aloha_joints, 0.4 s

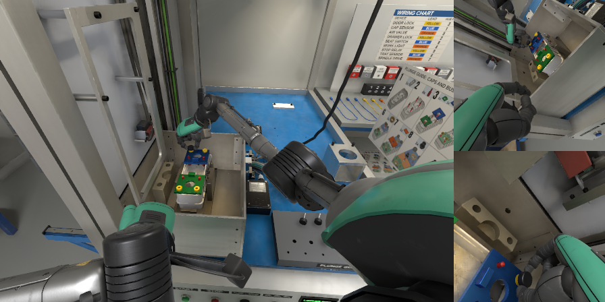R joints 57 26 -24 45 57 -64 -62, 677 -316 978, 20 -17 -97, 65 76 0, 11, tips 15 28 125, 16 63 125, 7 45 63, -10 42 56, -22 41 51. L joints 81 15 -91 130 34 -103 69, 319 -63 1072, 26 25 -93, -83 55 -9, 0, tips 33 -78 95, 29 -110 121, 5 -40 64, -10 -37 59, -22 -38 54. Torso joints 364. Base. Head -36 36. Camera 84 -51 1437, 65 -47 -60, -58 -81 2
[1.407, 0.259, -1.587, 2.277, 0.588, -1.804, 1.196, 0.00, 0.033, -0.078, 0.095, 0.029, -0.110, 0.121, 0.005, -0.040, 0.064, -0.010, -0.037, 0.059, -0.022, -0.038, 0.054, 0.999, 0.454, -0.413, 0.787, 1.003, -1.113, -1.085, 0.11, 0.015, 0.028, 0.125, 0.016, 0.063, 0.125, 0.007, 0.045, 0.063, -0.010, 0.042, 0.056, -0.022, 0.041, 0.051, 0.364, 0.000, 0.000, 0.000, -0.621, 0.620]

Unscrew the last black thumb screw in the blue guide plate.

[1.407, 0.259, -1.587, 2.275, 0.588, -1.803, 1.195, 0.00, 0.033, -0.078, 0.095, 0.029, -0.109, 0.121, 0.005, -0.040, 0.064, -0.009, -0.038, 0.060, -0.022, -0.038, 0.054, 0.916, 0.442, -0.425, 0.975, 0.588, -1.079, -0.163, 0.16, 0.015, 0.025, 0.125, 0.016, 0.065, 0.125, 0.007, 0.045, 0.063, -0.010, 0.041, 0.056, -0.021, 0.041, 0.051, 0.364, 0.000, 0.000, 0.000, -0.621, 0.620]
